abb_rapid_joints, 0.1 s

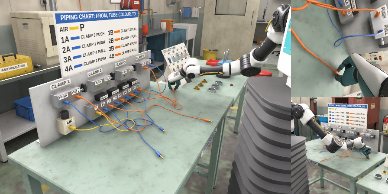R joints 2 44 75 21 -40 -7, 435 -624 16, 0 -46 -89, 100 -1 0, 0, tips 15 36 124, 16 58 126, 6 44 66, -10 42 59, -21 40 53. Torso joints 389. Base. Camera 439 776 528, 12 -92 -38, -99 -13 1
MoveAbsJ [2.4,43.9,74.9,20.5,-40.0,-6.5], vmax, fine, tool0;
g_MoveTo 0.0;
Set_thumb [15.1,36.3,124.3];
Set_index [16.3,58.1,125.9];
Set_middle [6.3,44.5,65.9];
Set_ring [-10.0,41.9,58.9];
Set_little [-21.2,40.3,53.3];
Set_torso [389.4];
Set_base [0.0,0.0,0.0];

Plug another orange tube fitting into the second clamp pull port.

MoveAbsJ [-0.7,43.5,78.7,12.7,-44.4,7.4], vmax, fine, tool0;
Set_thumb [16.0,41.3,122.6];
Set_index [16.3,53.1,123.9];
Set_middle [6.6,44.6,65.6];
Set_ring [-10.3,41.8,58.3];
Set_little [-21.5,40.8,52.6];
Set_base [-0.1,-0.1,0.0];
